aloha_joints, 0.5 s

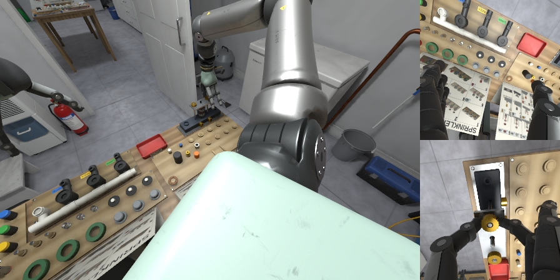R joints -34 118 9 83 -64 26 -59, 464 -614 139, 0 0 -100, -93 36 0, 21, tips 0 -20 145, 23 84 143, 0 19 146, -23 79 145. L joints 133 -14 -121 57 -83 57 -118, 557 -68 363, 0 0 -100, 0 -100 0, 126, tips 0 76 145, 23 -74 147, 0 -74 147, -23 -74 147. Torso joints 730. Camera 96 -67 622, 33 -52 -79, -84 -54 0
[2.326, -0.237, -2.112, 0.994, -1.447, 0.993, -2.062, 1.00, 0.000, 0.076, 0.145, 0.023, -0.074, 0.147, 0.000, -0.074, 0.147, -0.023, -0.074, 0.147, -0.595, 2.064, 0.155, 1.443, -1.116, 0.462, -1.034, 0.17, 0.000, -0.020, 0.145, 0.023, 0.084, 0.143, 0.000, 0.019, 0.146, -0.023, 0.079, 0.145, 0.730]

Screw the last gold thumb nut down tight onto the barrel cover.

[2.328, -0.236, -2.112, 0.995, -1.448, 0.994, -2.063, 1.00, 0.000, 0.076, 0.145, 0.023, -0.074, 0.147, 0.000, -0.074, 0.147, -0.023, -0.074, 0.147, -0.634, 2.008, 0.275, 1.421, -1.215, 0.405, -0.359, 0.05, 0.000, -0.010, 0.141, 0.023, 0.089, 0.140, 0.000, 0.005, 0.140, -0.023, 0.079, 0.145, 0.730]
